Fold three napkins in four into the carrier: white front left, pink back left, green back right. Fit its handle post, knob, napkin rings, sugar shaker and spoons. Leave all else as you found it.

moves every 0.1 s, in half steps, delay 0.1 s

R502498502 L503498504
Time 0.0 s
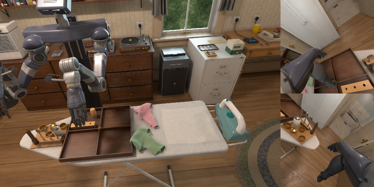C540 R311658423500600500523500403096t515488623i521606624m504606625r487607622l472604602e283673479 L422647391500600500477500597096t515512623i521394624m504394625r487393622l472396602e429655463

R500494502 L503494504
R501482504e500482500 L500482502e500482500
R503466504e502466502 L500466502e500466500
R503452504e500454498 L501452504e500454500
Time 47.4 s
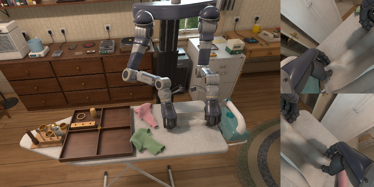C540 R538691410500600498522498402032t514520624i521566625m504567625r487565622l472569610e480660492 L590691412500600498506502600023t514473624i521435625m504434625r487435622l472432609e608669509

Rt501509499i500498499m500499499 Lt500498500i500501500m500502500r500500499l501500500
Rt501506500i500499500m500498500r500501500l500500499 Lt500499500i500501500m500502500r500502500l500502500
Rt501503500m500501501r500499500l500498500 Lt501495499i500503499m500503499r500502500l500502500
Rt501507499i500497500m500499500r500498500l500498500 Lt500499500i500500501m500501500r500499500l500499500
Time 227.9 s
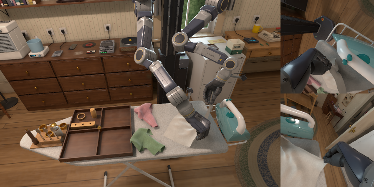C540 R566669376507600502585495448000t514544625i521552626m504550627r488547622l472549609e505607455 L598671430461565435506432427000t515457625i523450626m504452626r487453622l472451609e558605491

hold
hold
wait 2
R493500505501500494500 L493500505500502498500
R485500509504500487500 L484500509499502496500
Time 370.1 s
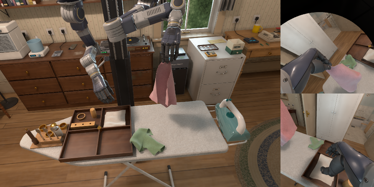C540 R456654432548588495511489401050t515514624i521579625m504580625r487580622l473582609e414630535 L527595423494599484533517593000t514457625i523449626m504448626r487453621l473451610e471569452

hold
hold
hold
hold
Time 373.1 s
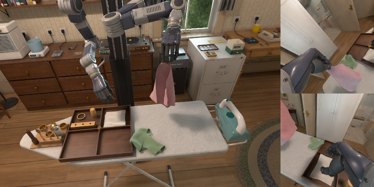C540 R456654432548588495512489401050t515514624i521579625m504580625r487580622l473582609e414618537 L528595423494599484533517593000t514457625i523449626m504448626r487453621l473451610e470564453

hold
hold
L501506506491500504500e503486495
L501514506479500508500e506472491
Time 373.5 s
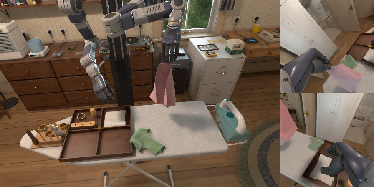C540 R456654432548588495512489401050t515514624i521579625m504580625r487580622l473582609e414618537 L527596423494598483533518593000t514457625i523449626m504448626r487453621l473451610e470564453

L501516506475500509500e508476488
L502516508477500507500e512490489
L503516505477500509500
L501516506479500508500
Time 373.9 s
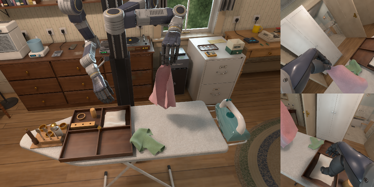C540 R456654432548588495511489401050t515514624i521579625m504580625r487580622l473582609e414618537 L528599423488593466531536588000t514457625i523449626m504448626r487453621l473451610e472559451

L501510504487500505500
hold
hold
R498500502
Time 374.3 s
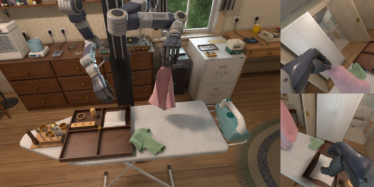C540 R456654432548588495511489401050t515514624i521579625m504580625r487580622l473582609e414618537 L528601423485590458530544584000t514457625i523449626m504448626r487453621l473451610e475560450

hold
hold
hold
hold
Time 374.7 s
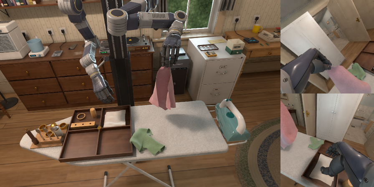C540 R456654432548588495512489401050t515514624i521579625m504580625r487580622l473582609e414618537 L528601423485590458530544585000t514457625i523449626m504448626r487453621l473451610e475560450

hold
hold
hold
hold
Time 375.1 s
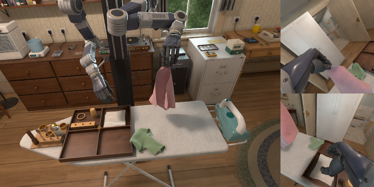C540 R456654432548588495512489401050t515514624i521579625m504580625r487580622l473582609e414618537 L528601423485590458530544585000t514457625i523449626m504448626r487453621l473451610e475560450

hold
hold
hold
hold
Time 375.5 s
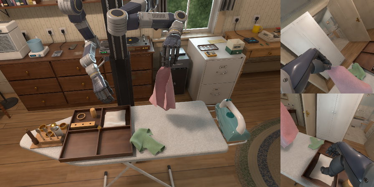C540 R456654432548588495512489401050t515514624i521579625m504580625r487580622l473582609e414618537 L528601423485590458530544585000t514457625i523449626m504448626r487453621l473451610e475560450

hold
hold
hold
hold
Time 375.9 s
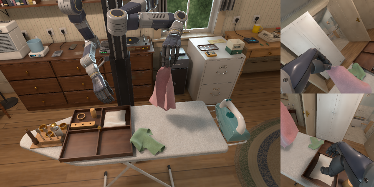C540 R456654432548588495512489401050t515514624i521579625m504580625r487580622l473582609e414618537 L528601423485590458530544585000t514457625i523449626m504448626r487453621l473451610e475560450

hold
hold
hold
hold
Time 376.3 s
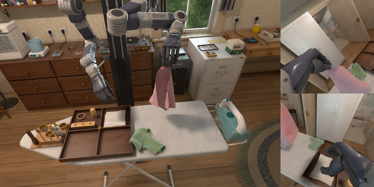C540 R456654432548588495512489401050t515514624i521579625m504580625r487580622l473582609e414618537 L528601423485590458530544585000t514457625i523449626m504448626r487453621l473451610e475560450

hold
hold
hold
hold
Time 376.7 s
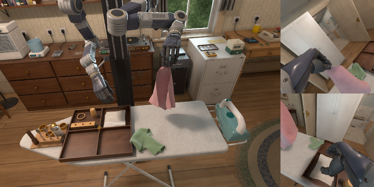C540 R456654432548588495512489401050t515514624i521579625m504580625r487580622l473582609e414618537 L528601423485590458530544585000t514457625i523449626m504448626r487453621l473451610e475560450

hold
hold
L494504513498492500500
L488508523496484501500
L483508526496482501500
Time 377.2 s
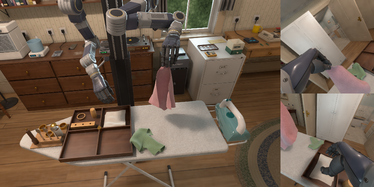C540 R456654432548588496512489401050t515514624i521579625m504580625r487580622l473582609e414618537 L527602425487589457526545585000t514457625i523449626m504448626r487453621l473451610e474560450

L484506524496484501500
L491502514498490500500
hold
hold
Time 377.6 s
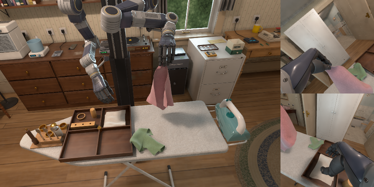C540 R456654433548588495512489401050t515514624i521579625m504580625r487580622l473582609e414618537 L524603428491588454518547587000t514457625i523449626m504448626r487453621l473451610e467558454

hold
L501500504
hold
hold
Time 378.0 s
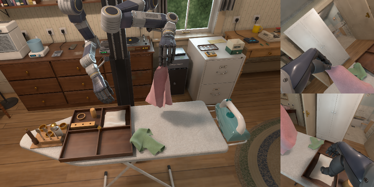C540 R456654432548588496512489401050t515514624i521579625m504580625r487580622l473582609e414618537 L525603428491589454518547587000t514457625i523449626m504448626r487453621l473451610e467558454

hold
hold
Le495518507
Le487550519
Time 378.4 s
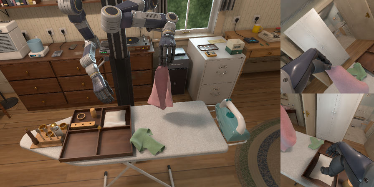C540 R456654432548588495512489401050t515514624i521579625m504580625r487580622l473582609e414618537 L525603428491588454518547587000t514457625i523449626m504448626r487453621l473451610e467558454

Le485574529
Le489580535
Le493580538
Le500578541
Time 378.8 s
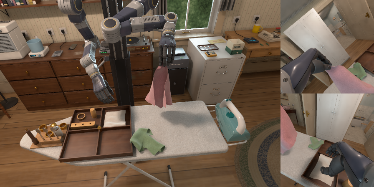C540 R456654432548588495512489401050t515514624i521579625m504580625r487580622l473582609e414618537 L525603428491589455518546587000t514457625i523449626m504448626r487453621l473451610e465572460

Le505576544
Le509574547
Le516572550
Le521570553
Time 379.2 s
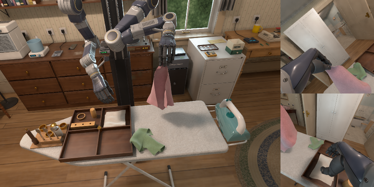C540 R456654432548588496512489401050t515514624i521579625m504580625r487580622l473582609e414618537 L525603428491589455518546587000t514457625i523449626m504448626r487453621l473451610e466589469

Le525568554
Le529564555
Le536560558
Le540556559
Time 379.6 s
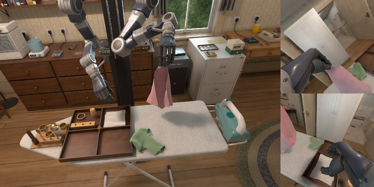C540 R456654432548588496512489401050t515514624i521579625m504580625r487580622l473582609e414618537 L525603428491589455518546587000t514457625i523449626m504448626r487453621l473451610e471604481

Le547552560
Le551548561
Le555544562
Le559538560
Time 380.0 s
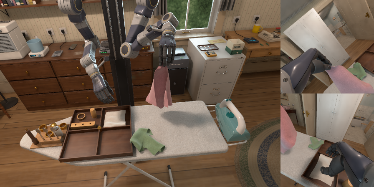C540 R456654432548588495512489401050t515514624i521579625m504580625r487580622l473582609e414618537 L525603428491589455518546587000t514457625i523449626m504448626r487453621l473451610e481616495

Le541522541
hold
hold
L498500500498500500500
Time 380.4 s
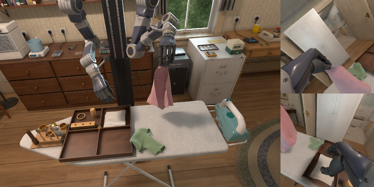C540 R456654432548588495512489401050t515514624i521579625m504580625r487580622l473582609e414618537 L525603428491589454518547587000t514457625i523449626m504448626r487453621l473451610e490621503

hold
hold
L501498504
hold
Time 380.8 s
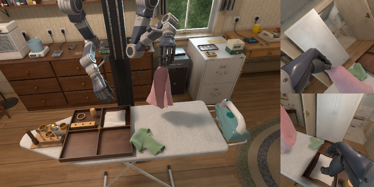C540 R456654432548588495512489401050t515514624i521579625m504580625r487580622l473582609e414618537 L525603428491588454518547586000t514457625i523449626m504448626r487453621l473451610e489621504

hold
hold
hold
hold
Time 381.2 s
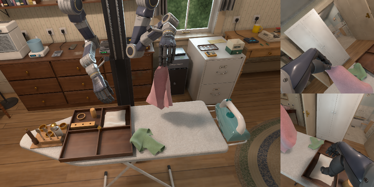C540 R456654432548588495512489401050t515514624i521579625m504580625r487580622l473582609e414618537 L525603428491588454518547586000t514457625i523449626m504448626r487453621l473451610e490621504

hold
hold
hold
hold
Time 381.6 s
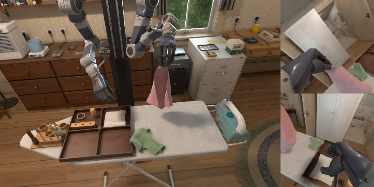C540 R456654432548588495512489401050t515514624i521579625m504580625r487580622l473582609e414618537 L525603428491588454518547586000t514457625i523449626m504448626r487453621l473451610e490621504

hold
hold
R498498502 L496498503
R494498501 L495498503 B500502500
